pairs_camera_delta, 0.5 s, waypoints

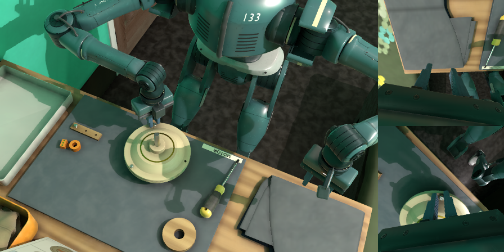R -106 -15 1240, -4 54 84, 85 -43 32, 14. L 310 149 1011, -4 55 84, -77 -55 32, 40. Base. Camera 1104, 4 -55 -83

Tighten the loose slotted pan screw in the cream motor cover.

R: position x=+4 y=-2 z=+1 rotation rx=-1.8 ry=+24.5 rz=+37.6 grip=-7 | L: position x=+0 y=+0 z=+0 rotation rx=-0.2 ry=+0.0 rz=-0.1 | base forward=+0 left=+0 turn_left=+0.0
